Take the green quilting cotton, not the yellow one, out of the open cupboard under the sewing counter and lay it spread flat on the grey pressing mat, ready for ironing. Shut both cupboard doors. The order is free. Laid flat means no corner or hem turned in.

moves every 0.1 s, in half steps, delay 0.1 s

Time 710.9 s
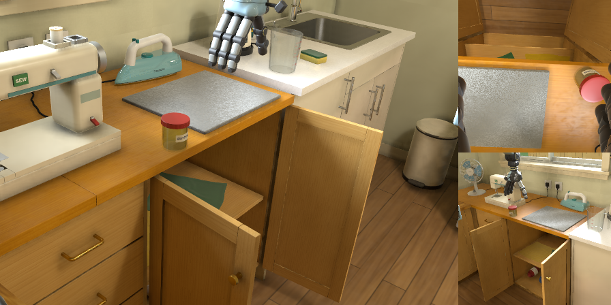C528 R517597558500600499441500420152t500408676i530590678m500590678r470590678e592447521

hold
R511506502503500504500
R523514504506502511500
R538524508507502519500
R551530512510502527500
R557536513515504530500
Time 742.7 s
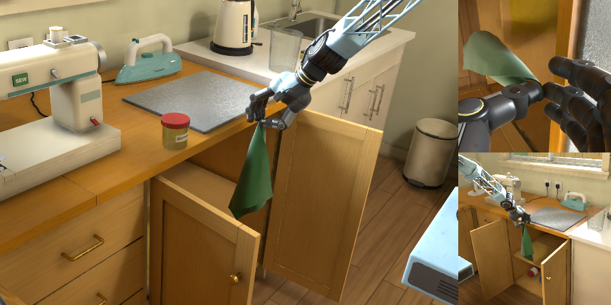C528 R537648569452584525434447554000t500496671i530524678m500517674r470524678e628510491

R480474513490498489500
R469466523488498486500
R462466528488500486500
R452482538496502487500e431526501
R440500544502502488500e410536494
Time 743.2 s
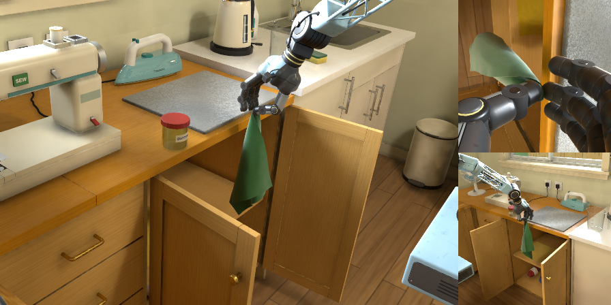C528 R529641576462591517429460558000t500496671i530524678m500517674r470524678e616513489

R436510543504502489500e401544488
R438510544507502493500e402546484
R440508542509502494500e413546488
R440510542510502496500
R442510542506500499500e439544510
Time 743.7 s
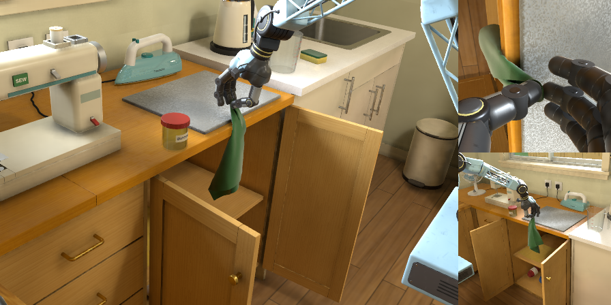C528 R512644587470593522427463557000t500496671i530524678m500517674r470524678e591526487

R444506544505498503500e445542511
R446504541505498505500e449542510
R446504539505500507500
R446504539505500507500
R450502541505498507500
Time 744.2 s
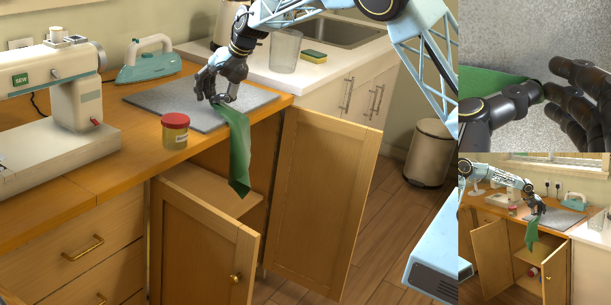C528 R496645599467591525428458555000t500496671i530524678m500517674r470524678e577537492

R450502541505500507500
R452504542505500507500
R457504546505502507500
R464502551505504507500e481530533
R468502554505506505500e483532535
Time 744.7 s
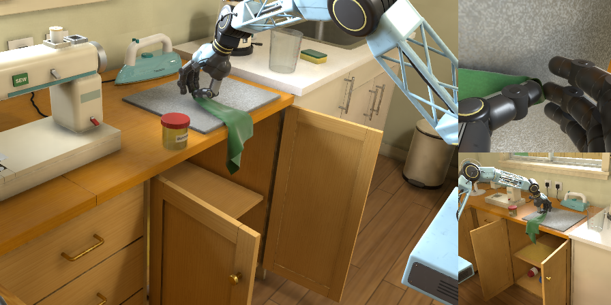C528 R484646611462588529431453554000t500496671i530524678m500517674r470524678e570547500

R477502556505508505500
R483502556505508507500
R489500557505510507500
R495500558505512505500
R501502559507512503500
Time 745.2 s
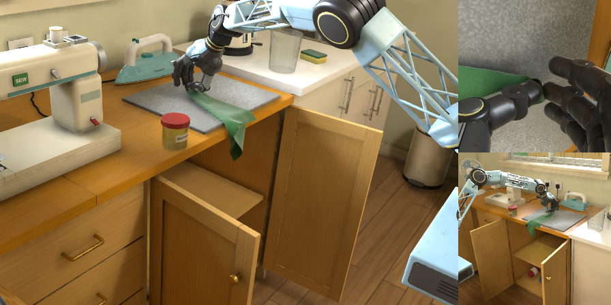C528 R479647627462585536438448558000t500496671i530524678m500517674r470524678e565557508

R505500558507512505500
R507500556505514505500m500487495
R509502555505514503500
R509502555505514503500e494526527
R511500557505514503500e494528527
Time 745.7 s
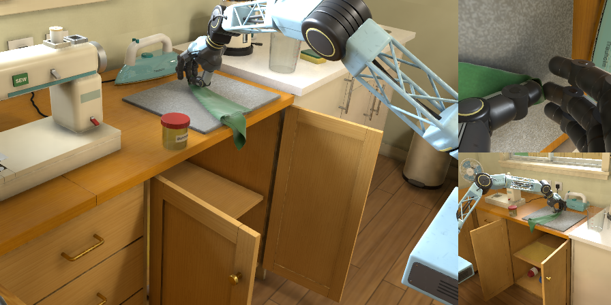C528 R481647642465583544447444564000t500496671i530524678m500517674r470524678e563565515

R511500557505514503500e485540519
R509502553505514503500e483544517
R507502554505514503500
R509500555505514505500
R508502551505512503500
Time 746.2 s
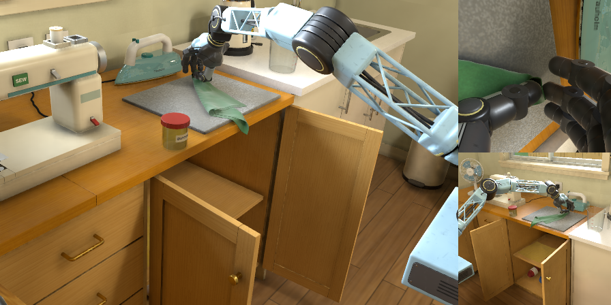C528 R484647658469580551458440568000t500496671i530524678m500517674r470524678e560576522

R507500541505510503500
R504500526502508502500
R504500512
R501500504502500502500
hold
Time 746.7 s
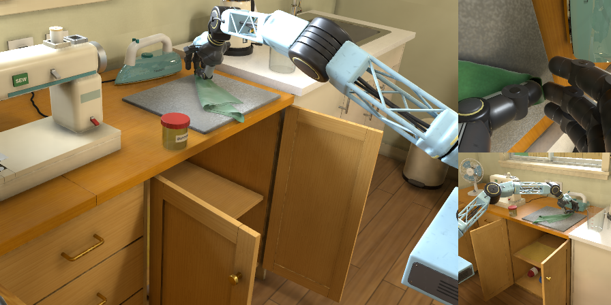C528 R485647665470579554462438569000t500496671i530524678m500517674r470524678e559580526

R500498498
hold
Rt500489505i500509500m500513503r500509500
hold
Rt500490505i500509500m500513503r500509500
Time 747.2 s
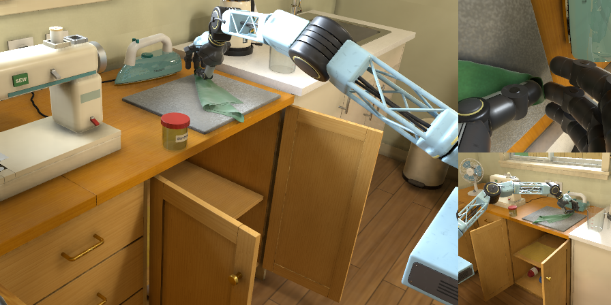C528 R485647664470578554463438569011t500491673i530529678m500525676r470530678e559580525

Ri500509500m500512502r500509500
Rm500511501
Rm500509500
hold
hold
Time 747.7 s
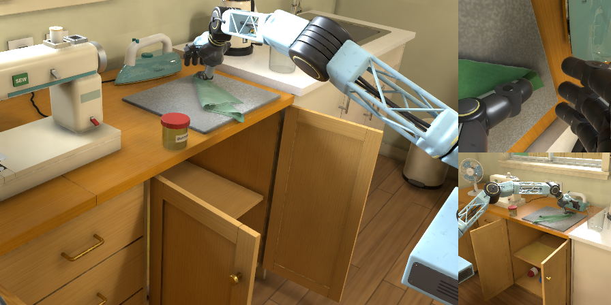C528 R485647664470578554463438569031t500486676i530538678m500540678r470538678e559580525

hold
hold
R497492509e491522506
R495482517e488538514
R491478520e491542518
R493472517500500500500e491542520
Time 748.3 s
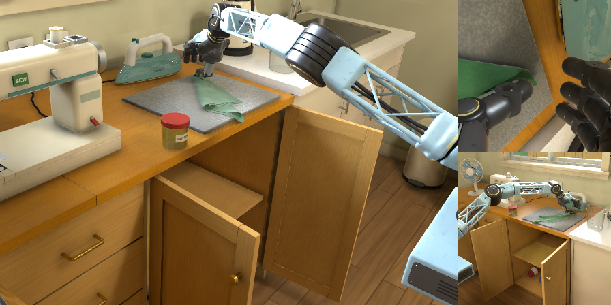C528 R484644667470579554463438569031t500486676i530538678m500540678r470538678e558587527

R493472517e491550520
R497462507e494528511
R503442493498496500500e504494497
R518436473496490503500e504452475
R537460455493482505500e502426449
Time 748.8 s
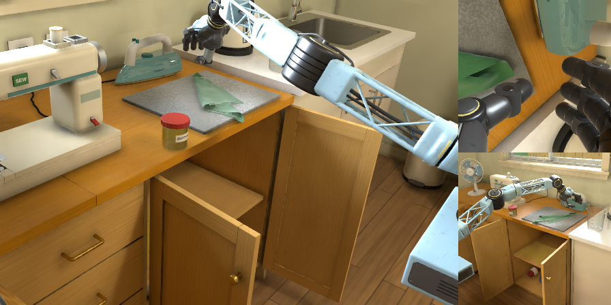C528 R485631667468579552460439569031t500486676i530538678m500540678r470539678e557588528

R549482439489474508500
R555494428487468508500
R562502423485464507500
R564508419483462507500
R564508419483460507500
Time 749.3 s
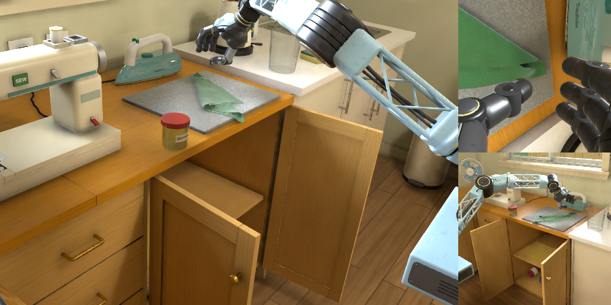C528 R499630647449580531446442561031t500486676i530538678m500540678r470539678e563564514

R564506419483460507500
R564506419481462507500
R564506419481462507500
R559508426483462505500
R547506442485470505500
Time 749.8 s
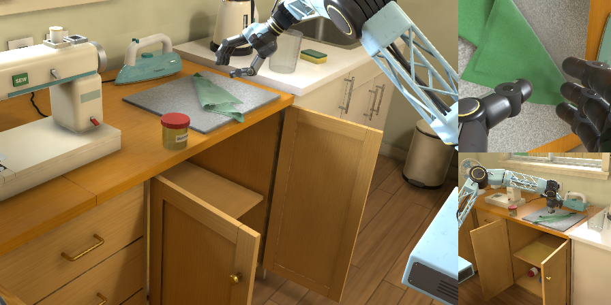C528 R516632624437578499431444546031t500486676i530538678m500540678r470538678e575549513

R532504460488480502500
R517502479494488499500
hold
hold
R500500502498500500500
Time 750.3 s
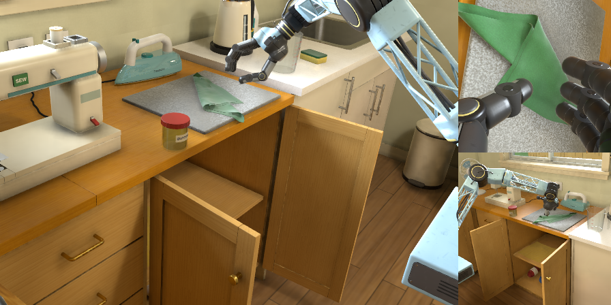C528 R520632618437577490427446542031t500486676i530538678m500540678r470539678e577547515

hold
Rt500501500i500500501m500500501r500500501
R500500500t500508501i500494503m500494503r500494503
Rt500534497i500488507m500488508r500488507
Rt500550489i500478510m500476510r500477510
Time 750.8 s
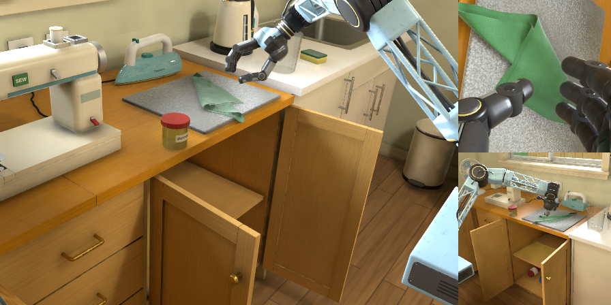C528 R520632618437577489427446542019t500494677i530534681m500536682r470535682e577547515

Rt500552482i500479507m500477507r500479507
Ri500484503m500483503r500484503
Rt500526485i500492500m500483499r500493500
Rt500520486i500494500m500482499r500494500
Rt500516488m500481500
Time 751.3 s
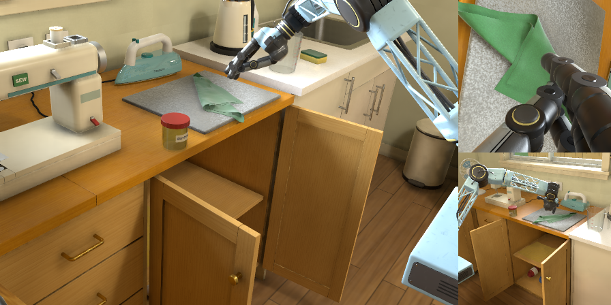C528 R520632618437577489427446542000t500525673i530515689m500541691r470515689e577547515

R500504500t500514489
R500516500t500515487m500481500
R502532500t500517485m500483500
R504548501t500518484m500485500
R504554501t500519483m500488500
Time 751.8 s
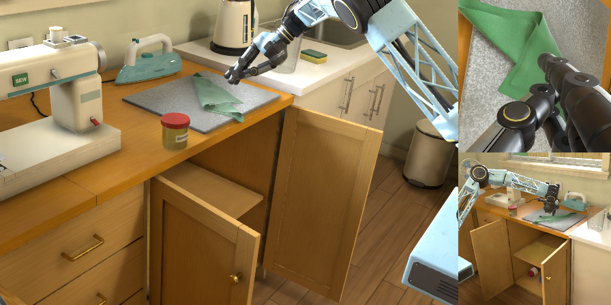C528 R520639618437577489427446542000t500522674i530511689m500539692r470511689e576549517

R502550502
R502536502t500523478m500488500
R509524505t500518483m500488500
R518516511m500488500
R526508520t500519482m500489500
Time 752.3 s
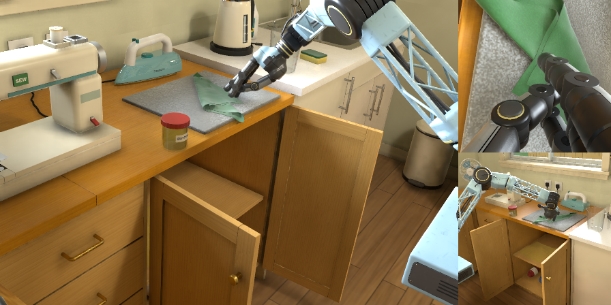C528 R522648620437577489427446542000t500522672i530511689m500541692r470511689e575553520

R530502525t500520484m500488500
R533500529t500521484m500486500
R533500531t500522484
R531500531e504514526
R529500532t500520485r500501500
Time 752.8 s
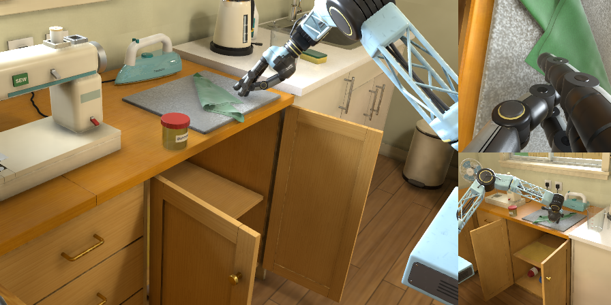C528 R531648628437577489427446542000t500523673i530511689m500542692r470512689e577555526

R526500532m500486499r500500499
R526500534t500521484m500486499
R524500537t500518486m500486498
R523500539t500516487m500485498r500500501
R522500537t500517486m500487498r500500501
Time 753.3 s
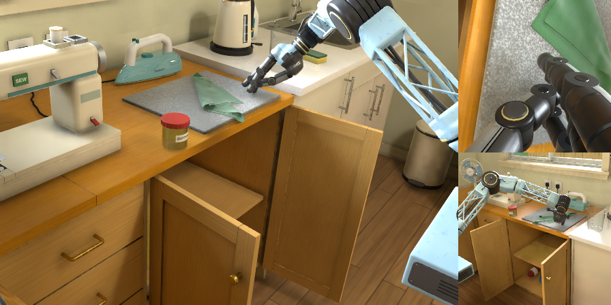C528 R538648637437577489427446542000t500526671i530511689m500541691r470512689e580559535

R520500535t500514488m500484497
R517500528t500513488m500482498
R511500518t500510490m500483499
R506500509t500511489r500502500
Rt500510490r500500499
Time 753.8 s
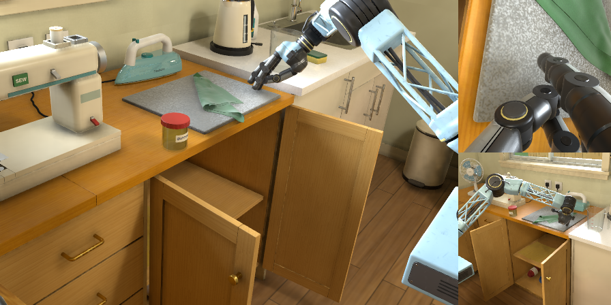C528 R541648644437577489427446542000t500527669i530511689m500541690r470512689e582562541

Rt500515486m500482499
Rt500512489m500485500r500499500
R497496496t500512488m500485500
R488486488t500510489m500483500
R478478475t500513488m500485500
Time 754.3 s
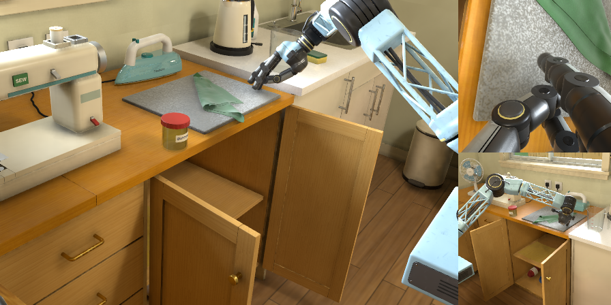C528 R540647643436576489427446542000t500526669i530511689m500541691r470512689e582561539

R466474463t500512489m500485499
R456476452m500487499
R452486443t500514488
R449494437t500517485m500486499
R449498437t500512489
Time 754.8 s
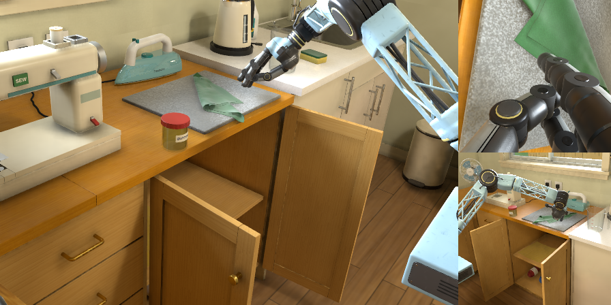C528 R529643629436577490427446542000t500526669i530511689m500540691r470511689e578554527

R452502443t500514487m500485500
R462512453t500514488
R474522468t500512490m500485499
R487528484t500513489m500486499
R497526496t500512490
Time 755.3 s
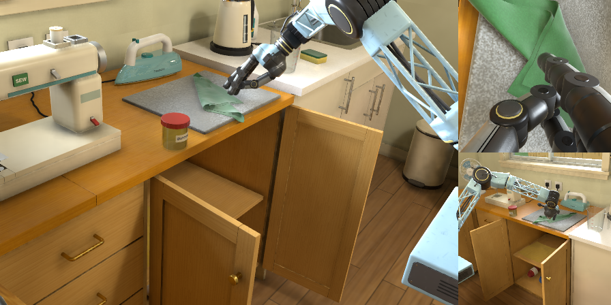C528 R520647618437577489427446542000t500526669i530511689m500540691r470511689e574552518

R500522500t500514489m500486499e490514504
R502514500t500513491m500483499
Rt500515489m500482499
R498512502t500517489m500481499
Rt500520485m500480499
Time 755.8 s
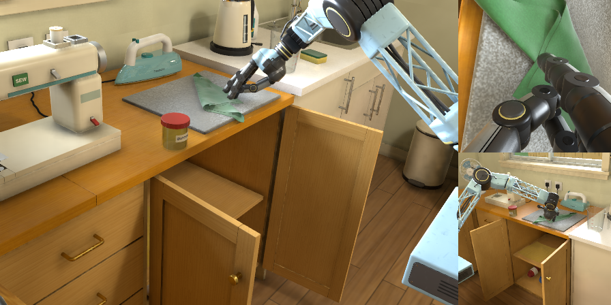C528 R520649618436576490428445542000t500528669i530511689m500542691r470513689e573553518

Rt500516490r500497499
R498510502
R503508508t500514490
R512506512t500517487m500476499r500496499
R524506522t500519485m500475499
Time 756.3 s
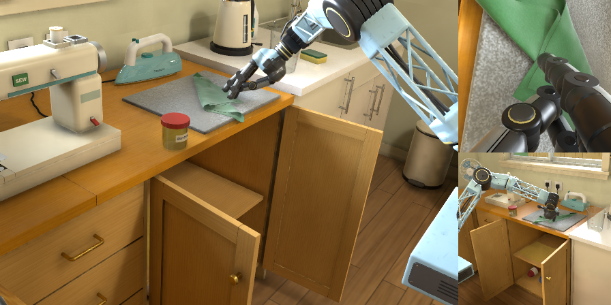C528 R521649619436576490427445541000t500530670i530511689m500546691r470515690e574553519

R533504529t500517487r500493499
R536504533t500516488r500492498
R536504533r500490498
R534504533t500516488m500472499r500489497
R534506535r500489497
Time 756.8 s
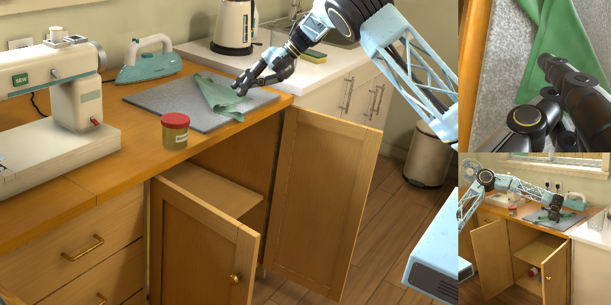C528 R530649627436576490428445541000t500532669i530511689m500548691r470515690e577555526

R530506538t500515489r500489497
R529506540t500513490m500472499r500489497
R527506540t500512491r500489497
R527506540t500512491
R527508542
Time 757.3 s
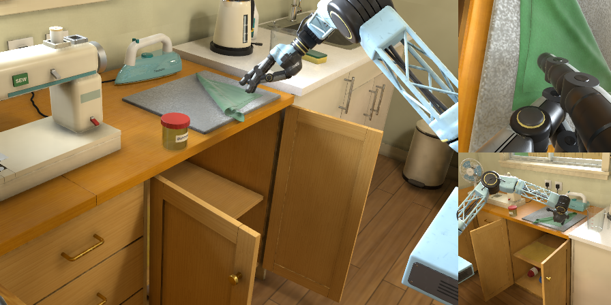C528 R537648637436576489427445541000t500532669i530511689m500549691r470512689e580559535

R525508541r500490498
R519508531r500490498
R514508522
R508508513r500489497
R505508507
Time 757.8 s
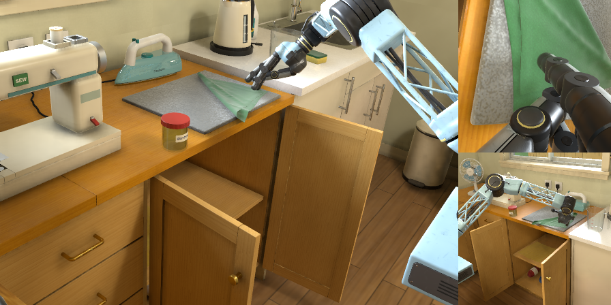C528 R540648644436576489428445541000t500532669i530511689m500549691r470512689e582562540

hold
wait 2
Re509496505
Re522484509
Re528480512
Re533480513
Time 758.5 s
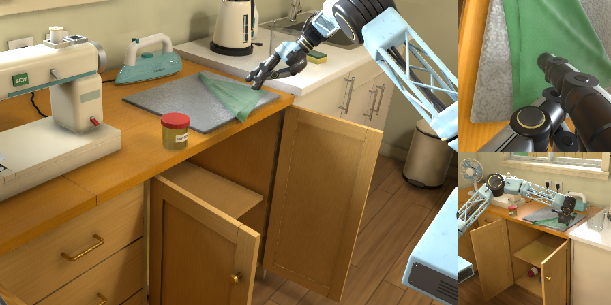C528 R540648644436576489428445541000t500532669i530511689m500549691r470512689e586558542

R505508503e533480513
Re531482513
R502500502
R504486499e514488498
R501468494r500491497
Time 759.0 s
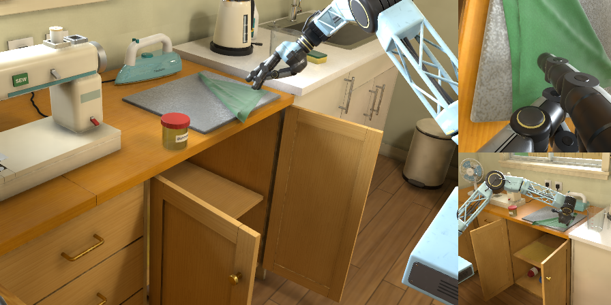C528 R541648644436576489428445542000t500532669i530511689m500549691r470509688e593553543

R502448488500502498500r500498499
R494450464506504499500r500507502
R487466435512508500500r500509503
R480480412516512501500t500512491m500472499r500507502
R476492405518514501500t500511491m500473499
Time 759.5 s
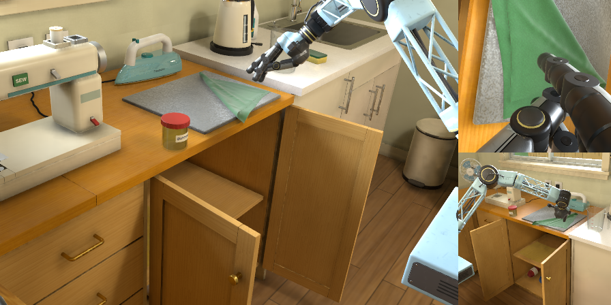C528 R539638634436576497430442542000t500532669i530511689m500549691r470509689e594539526

R478500402520516501500t500511492m500473498
R478502400520516501500t500511492
R475502399520514499500m500474497
R476504401518514499500t500509493m500475497
R479508406516512501500t500508494m500474497e549454429
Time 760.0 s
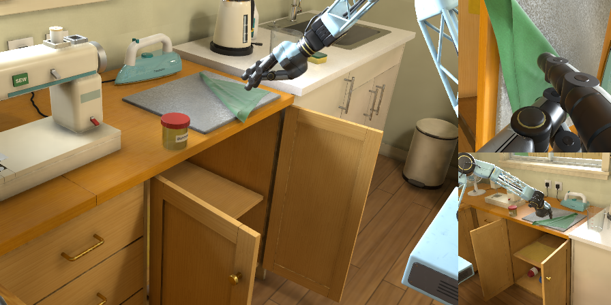C528 R533638607436574521436434540000t500534669i530511689m500547690r470511689e603521497

R480512416516510499500t500507494e548464446
R480520426512510500500t500508492m500476498e531476454
R481524430508508501500t500507492m500476499e512488462
R485524446508506499500t500508490m500478499
R490518461m500477499e501496482
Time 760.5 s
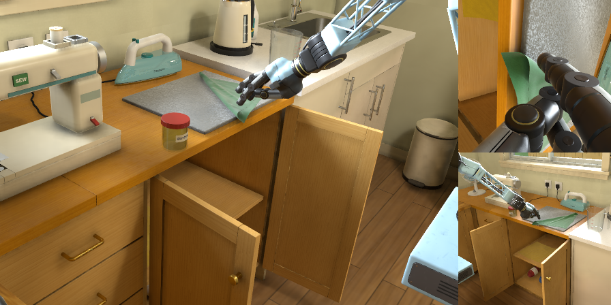C528 R528642586438570535441428537000t500532668i530511689m500545690r470511689e609515485

R494512477502502500500t500511488m500480500e505496495
Rt500512487m500480499
R500502498t500510489m500481500
Rt500510489m500484500
R500500500t500508492i500504500m500482500r500503500
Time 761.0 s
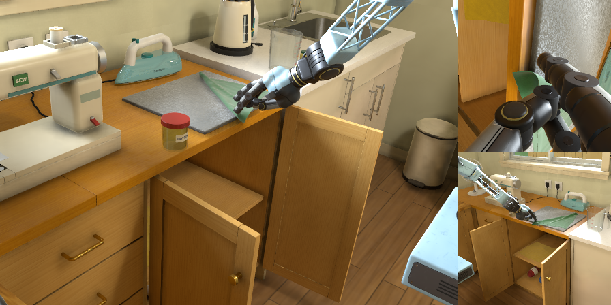C528 R527644582439569538441428537000t500528668i530511689m500542690r470511689e610515484

Rt500489503i500506501m500511499r500506501
Rt500486504m500510499
Rt500486504i500506500r500506500
Rt500487503i500506500m500509499r500506500
Rt500487503i500506500m500508499r500506500
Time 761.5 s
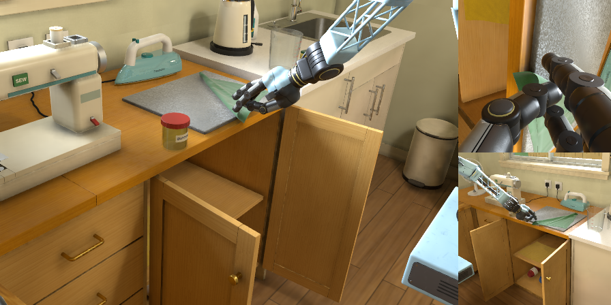C528 R527644582438569537441428537013t500515672i530517689m500551690r470517689e610515484

Rt500488502i500506500m500508498r500506500
Rt500488502i500506500m500507498r500506500
Rt500488502i500506500m500507498r500506500
Rt500489501i500506500m500507498r500506500
Rt500489501i500506499m500507498r500506499
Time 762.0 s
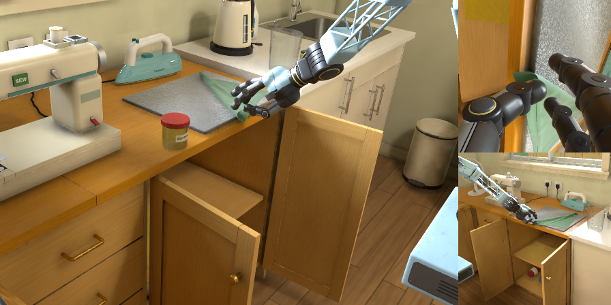C528 R527644582438569537441428537040t500498675i530527690m500562687r470526689e610515484

Rt500489500i500506499m500506498r500506499
Rt500493499i500506499m500506497r500506499
Rt500497498i500506499m500506497r500506499
R499504504t500501498i500506499m500506497r500506499
R497512509t500499501i500506499m500506497r500506499
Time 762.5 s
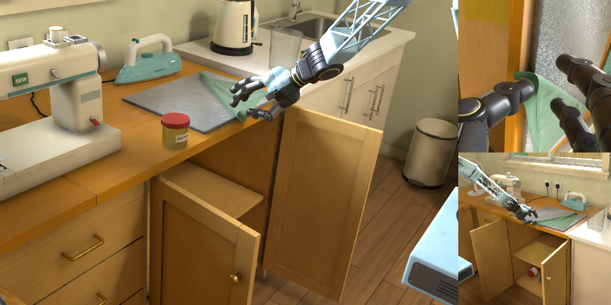C528 R527644582438569537441428537060t500487675i530535688m500571684r470534688e609515485

R494522513t500498502i500506499m500506497r500506499
R488526516i500506498m500505497r500506498
R487526518i500506498m500502498r500506498
R487520518i500506498m500499499r500506498
R488512516i500506498m500497500r500506498
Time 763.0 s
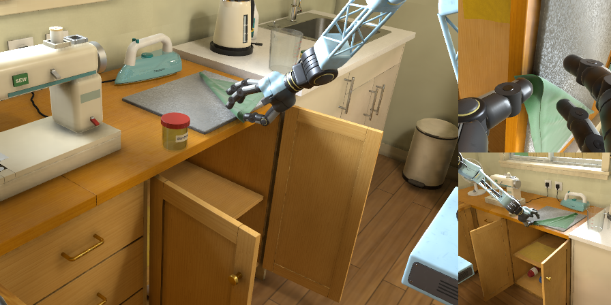C528 R524651586439570537441428537068t500485676i530543686m500577680r470542685e601520488

R490506514i500506498m500496500r500506498
R492502511i500506498m500496500r500506498
R493500509i500506498m500496500r500506498
R493498509t500499500i500506498m500496500r500506497
R496494511i500506497m500496499r500506497
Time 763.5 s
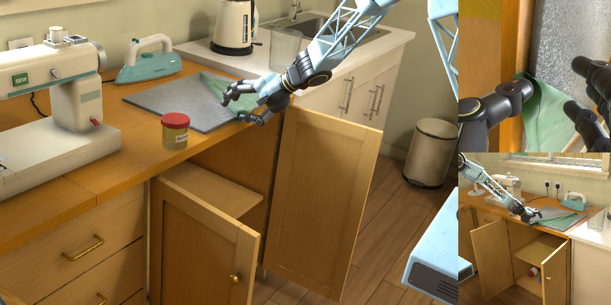C528 R522652589439569537441428537062t500486676i530551683m500571680r470551682e599522490

R494494515i500506497m500496499r500506497
R495492517i500506497m500496499r500507497
R491494520i500505497m500495499
R492496524i500503498m500495499
R492498526m500496499
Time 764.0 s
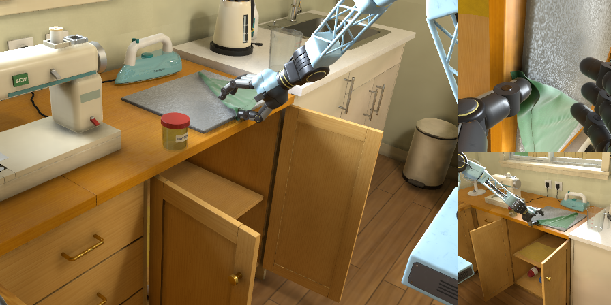C528 R520650593439570537441428537057t500484676i530559678m500564679r470559678e598522492

R492500526i500501500
R493500517m500499500
R496500511
hold
hold
